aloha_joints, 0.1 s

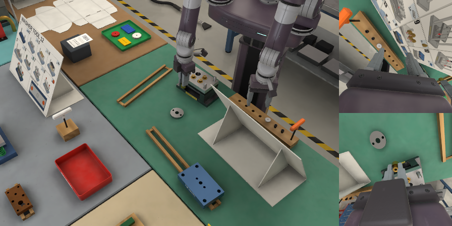R joints -8 27 49 85 0 18 31, 417 -138 976, 1 0 -100, -39 -92 -1, 15. L joints 2 25 31 105 0 19 -151, 402 198 1033, 0 0 -100, 50 -86 0, 60. Torso joints 877. Base. Camera 1348 444 1974, -55 -39 -74, -58 82 0
[0.027, 0.440, 0.546, 1.828, 0.004, 0.324, -2.644, 0.64, -0.140, 0.478, 0.856, 1.480, 0.004, 0.314, 0.540, 0.16, 0.877, 0.000, 0.000, 0.000]

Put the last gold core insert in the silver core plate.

[0.027, 0.440, 0.546, 1.829, 0.003, 0.322, -2.643, 0.64, -0.171, 0.291, 0.906, 1.670, 0.004, 0.270, 0.580, 0.00, 0.877, 0.000, 0.000, 0.000]
